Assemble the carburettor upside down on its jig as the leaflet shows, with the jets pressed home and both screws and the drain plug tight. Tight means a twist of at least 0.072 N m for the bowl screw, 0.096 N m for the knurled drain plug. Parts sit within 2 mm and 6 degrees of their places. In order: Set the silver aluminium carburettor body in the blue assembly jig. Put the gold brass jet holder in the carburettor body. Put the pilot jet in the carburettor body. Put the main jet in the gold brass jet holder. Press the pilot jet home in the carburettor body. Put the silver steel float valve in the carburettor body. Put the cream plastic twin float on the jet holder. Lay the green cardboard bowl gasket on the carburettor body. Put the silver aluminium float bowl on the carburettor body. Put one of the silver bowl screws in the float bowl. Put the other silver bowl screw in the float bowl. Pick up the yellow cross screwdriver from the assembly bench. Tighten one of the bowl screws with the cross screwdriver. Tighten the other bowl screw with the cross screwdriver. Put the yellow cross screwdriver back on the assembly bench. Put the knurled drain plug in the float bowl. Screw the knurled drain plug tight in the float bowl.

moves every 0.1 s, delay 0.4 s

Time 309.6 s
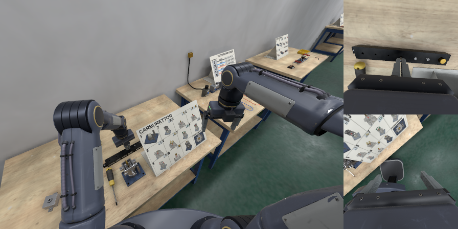C544 R547603336500600500600500506110e577537264 L432680362500600500580500560003e439562311

L497467495
L495460491
L494458486
L493460481
L495463478
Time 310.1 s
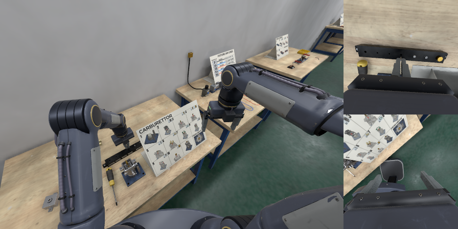C544 R547603336500600500600500506110e577537264 L431675362500600500580500560003e439560309

L498466474
L507473469
L514479465
L520486463
L523492464
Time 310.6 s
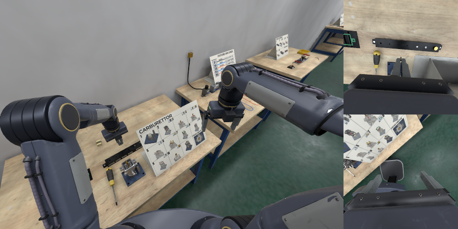C544 R547603336500600500600500506110e577537264 L429655354500600500580500560003e437547295

L525497464
L525500465
L522502469
L517503476
L511502484
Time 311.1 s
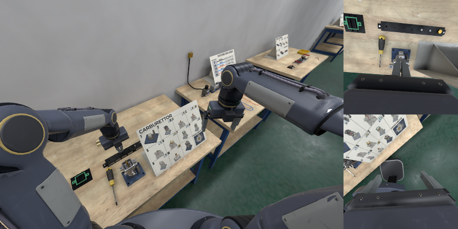C544 R547603337500600500600500506110e577537264 L437647336500600500580500560003e436538277

L507501490
hold
hold
hold
L500501499
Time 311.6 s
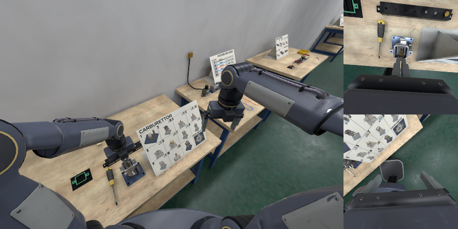C544 R547603337500600500600500506110e577537265 L446648324500600500580500560003e436536268

L500504499
L500506499
L500508499
L500509499
L500509499
L500509499
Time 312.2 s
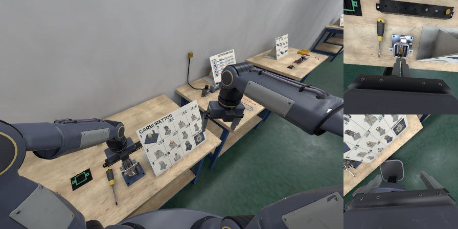C544 R547603337500600500600500506110e577537265 L447648324500600500580500560003e436536268

L500509499
L500507499
L500505499
L500503499
L499502499
